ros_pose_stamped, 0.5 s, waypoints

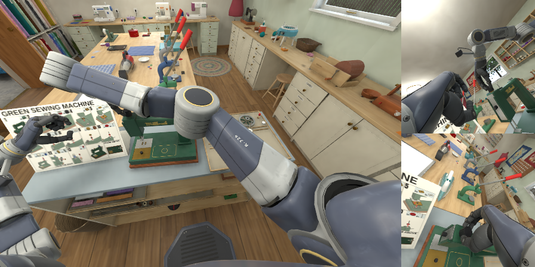R 574 198 274, 2 -2 -100, 94 -33 3, 19, tips 15 29 124, 24 61 125, 6 65 125, -10 43 56, -22 42 51. L 515 365 272, 46 -79 -41, -23 34 -91, 12, tips 17 -28 106, 17 -66 108, 6 -43 74, -10 -40 66, -21 -39 59. Base. Head -11 50. Camera 110 -11 622, 63 -13 -76, -20 -98 0
right_pose: {position: {x: 0.5736, y: 0.1980, z: 0.2744}, orientation: {x: 0.815, y: 0.580, z: 0.004, w: 0.014}}
right_gripper: {position: 0.0187}
right_thumb: {thumb_x: 0.0151, thumb_y: 0.0291, thumb_z: 0.1240}
right_index: {index_x: 0.0238, index_y: 0.0610, index_z: 0.1254}
right_middle: {middle_x: 0.0055, middle_y: 0.0646, middle_z: 0.1247}
right_ring: {ring_x: -0.0101, ring_y: 0.0434, ring_z: 0.0558}
right_little: {little_x: -0.0216, little_y: 0.0415, little_z: 0.0514}
left_pose: {position: {x: 0.5153, y: 0.3650, z: 0.2723}, orientation: {x: -0.229, y: 0.807, z: -0.527, w: 0.136}}
left_gripper: {position: 0.0118}
left_thumb: {thumb_x: 0.0174, thumb_y: -0.0278, thumb_z: 0.1061}
left_index: {index_x: 0.0175, index_y: -0.0658, index_z: 0.1078}
left_middle: {middle_x: 0.0064, middle_y: -0.0434, middle_z: 0.0738}
left_ring: {ring_x: -0.0098, ring_y: -0.0404, ring_z: 0.0662}
left_little: {little_x: -0.0214, little_y: -0.0393, little_z: 0.0592}
base: {forward: 0.0000, left: 0.0000, turn_left: 0.000}
head: {pan: -0.200, tilt: 0.869}

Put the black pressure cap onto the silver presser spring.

right_pose: {position: {x: 0.5732, y: 0.1960, z: 0.2724}, orientation: {x: 0.816, y: 0.578, z: 0.002, w: 0.015}}
right_gripper: {position: 0.0237}
right_thumb: {thumb_x: 0.0150, thumb_y: 0.0256, thumb_z: 0.1239}
right_index: {index_x: 0.0237, index_y: 0.0639, index_z: 0.1253}
right_middle: {middle_x: 0.0056, middle_y: 0.0675, middle_z: 0.1248}
right_ring: {ring_x: -0.0104, ring_y: 0.0428, ring_z: 0.0559}
right_little: {little_x: -0.0209, little_y: 0.0406, little_z: 0.0522}
left_pose: {position: {x: 0.5155, y: 0.3637, z: 0.2727}, orientation: {x: -0.229, y: 0.807, z: -0.526, w: 0.136}}
left_thumb: {thumb_x: 0.0170, thumb_y: -0.0277, thumb_z: 0.1060}
left_middle: {middle_x: 0.0063, middle_y: -0.0439, middle_z: 0.0731}
left_ring: {ring_x: -0.0098, ring_y: -0.0404, ring_z: 0.0663}
left_little: {little_x: -0.0212, little_y: -0.0393, little_z: 0.0586}
base: {forward: -0.0002, left: -0.0002, turn_left: 0.000}
